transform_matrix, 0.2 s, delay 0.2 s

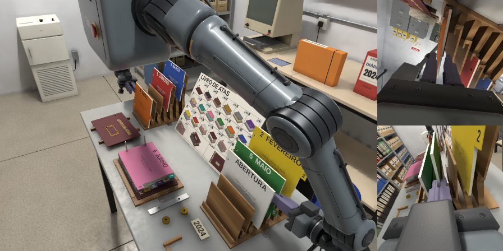R 244 -458 163, -3 99 -14, 98 0 -21, 4. L 141 476 108, -3 -99 -14, 98 0 -21, 17. Base. Camera -231 -797 773, 40 72 -57, 88 -48 0
right matrix: 0.210 0.977 -0.028 0.244 0.141 -0.002 0.990 -0.458 0.967 -0.212 -0.138 0.163; gripper: 0.004
left matrix: -0.208 0.978 -0.029 0.141 0.142 0.001 -0.990 0.476 -0.968 -0.210 -0.138 0.108; gripper: 0.017
base: 0.000 0.000 0.000

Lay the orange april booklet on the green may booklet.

right matrix: 0.209 0.977 -0.051 0.263 0.040 0.043 0.998 -0.459 0.977 -0.211 -0.030 0.256; gripper: 0.000
left matrix: -0.208 0.978 -0.029 0.141 0.142 0.001 -0.990 0.475 -0.968 -0.210 -0.139 0.108
